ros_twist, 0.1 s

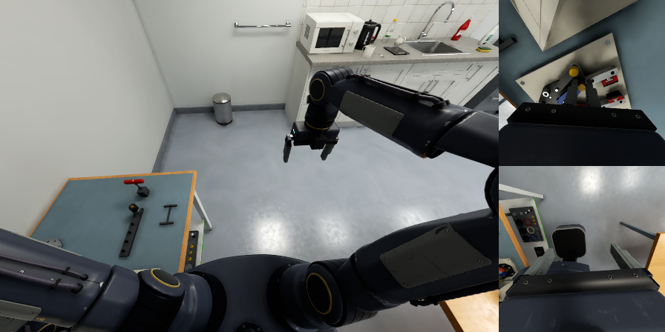R 394 -206 370, 0 0 -100, 0 -100 0, 110. L 48 462 44, -1 -1 -100, 50 87 -1, 15. Base. Camera 47 -5 775, 62 -5 -78, -8 -100 0

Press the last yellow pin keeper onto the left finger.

right_twist: {linear: {x: 0.000, y: 0.000, z: 0.000}, angular: {x: 0.00, y: 0.00, z: 0.00}}
right_gripper: {position: 0.110}
left_twist: {linear: {x: -0.001, y: -0.001, z: -0.004}, angular: {x: 0.00, y: 0.00, z: 0.00}}
left_gripper: {position: 0.030}
cmd_vel: {linear: {x: 0.000, y: 0.000}, angular: {z: 0.00}}
